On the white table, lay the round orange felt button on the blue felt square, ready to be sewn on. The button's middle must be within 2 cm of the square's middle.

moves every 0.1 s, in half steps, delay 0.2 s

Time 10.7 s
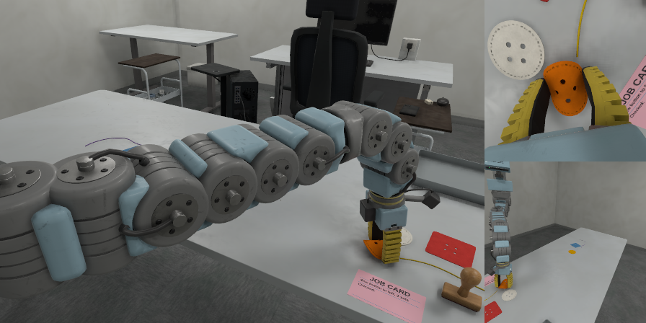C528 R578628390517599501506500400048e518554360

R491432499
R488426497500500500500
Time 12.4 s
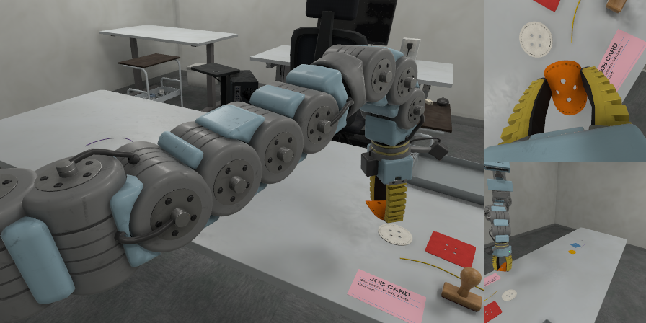C528 R573601390517598501507500400046e516540355

hold
B500500501
B500500505
B500500514
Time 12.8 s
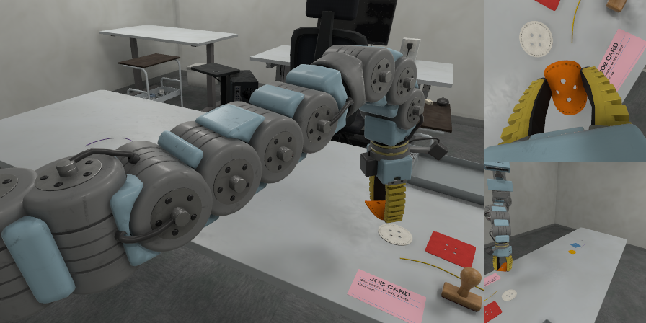C528 R573601390517598501507500400046e516540355

B500500524
R499500502 B500500533
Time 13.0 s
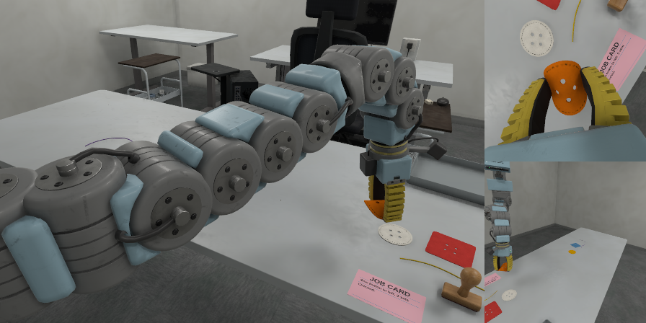C528 R573601391517598501507500400046e516540356

B500500542
B500500551
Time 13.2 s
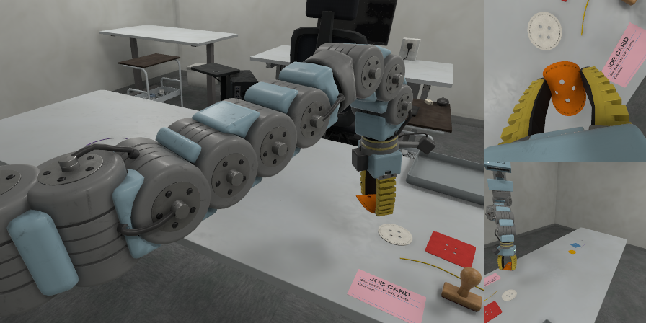C528 R569601397517599502511500401046e514540360

B500500558
B500500564
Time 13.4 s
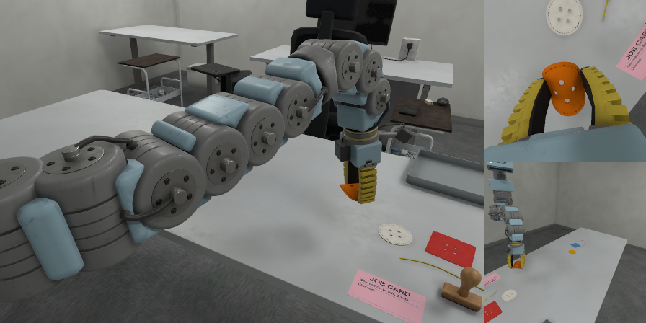C528 R562601409517599503517500401046e509540368

B500500570
B500500574
